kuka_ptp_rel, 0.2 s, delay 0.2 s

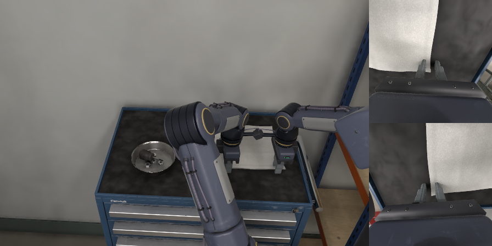R joints -29 46 5 84 -25 61 -47, 478 29 15, 4 0 -100, 100 6 4, 22. L joints 6 28 17 100 -34 59 -58, 470 197 15, 3 0 -100, -100 -7 -3, 22. Torso joints 530. Camera -370 301 891, 77 4 -64, 6 -100 1

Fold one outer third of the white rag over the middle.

R: PTP_REL {A1 0.07, A2 -0.01, A3 0.08, A4 -0.11, A5 0.07, A6 0.15, A7 -0.22}
R: GRIP(0.0)
L: PTP_REL {A1 -0.02, A2 -0.06, A3 0.00, A4 0.05, A5 -0.04, A6 -0.05, A7 0.04}
L: GRIP(0.0)
